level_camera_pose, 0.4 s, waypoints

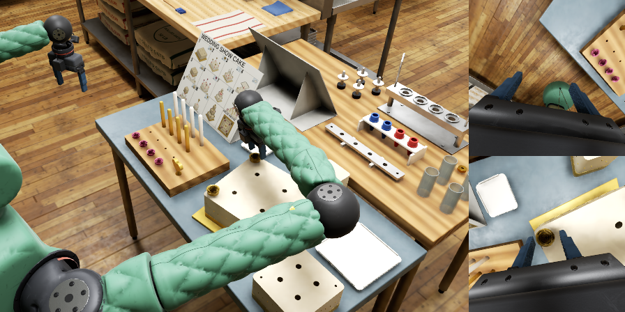R 87 991 1151, 17 98 12, 59 0 -81, 49. L -561 886 1379, 0 100 -1, 91 0 -42, 94. Base. Camera 1151, 1 66 75, 100 -1 0
R522748538517598512559500419049 L360722595500600499591500458094 B500500500

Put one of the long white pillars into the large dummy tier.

R534739521516598512559500419049 L386723591499600500585500447081
